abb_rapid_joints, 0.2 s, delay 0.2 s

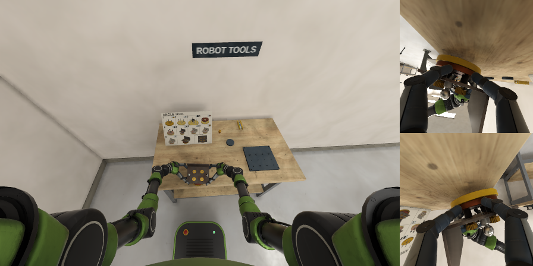R joints 3 3 58 81 -41 142, 492 -55 62, -1 81 -58, -100 0 2, 61, tips 0 -17 146, 12 35 148, -12 87 141. L joints 8 5 56 77 -47 142, 496 86 64, -4 -81 -58, 100 -3 -4, 60, tips 0 18 145, 12 -33 146, -12 -85 142. Torso joints 844. Base. Head 0 52. Camera 113 0 1023, 62 0 -79, 0 -100 0
T_ROB_R: MoveAbsJ [2.7,3.3,57.8,80.6,-41.5,141.9], vmax, fine, tool0;
T_ROB_R: g_MoveTo 60.6;
T_ROB_R: Set_thumb [0.0,-16.8,145.5];
T_ROB_R: Set_index [11.5,34.8,147.6];
T_ROB_R: Set_middle [-11.5,86.9,140.6];
T_ROB_L: MoveAbsJ [7.9,5.3,56.1,77.1,-47.3,142.4], vmax, fine, tool0;
T_ROB_L: g_MoveTo 59.6;
T_ROB_L: Set_thumb [0.0,17.7,145.4];
T_ROB_L: Set_index [11.5,-33.4,146.4];
T_ROB_L: Set_middle [-11.5,-84.6,141.6];
Set_torso [843.8];
Set_base [0.0,0.0,0.0];
Set_head [0.0,51.6];

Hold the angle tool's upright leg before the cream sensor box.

T_ROB_R: MoveAbsJ [1.9,2.7,59.1,80.1,-40.2,143.8], vmax, fine, tool0;
T_ROB_R: g_MoveTo 60.9;
T_ROB_R: Set_thumb [0.0,-17.2,145.8];
T_ROB_R: Set_index [11.5,37.3,145.0];
T_ROB_R: Set_middle [-11.5,84.0,141.2];
T_ROB_L: MoveAbsJ [7.1,4.6,57.3,76.8,-46.3,143.8], vmax, fine, tool0;
T_ROB_L: g_MoveTo 59.7;
T_ROB_L: Set_thumb [0.0,17.1,145.9];
T_ROB_L: Set_index [11.5,-34.0,146.6];
T_ROB_L: Set_middle [-11.5,-84.2,141.4];
Set_torso [844.6];
Set_base [0.2,0.0,0.0];
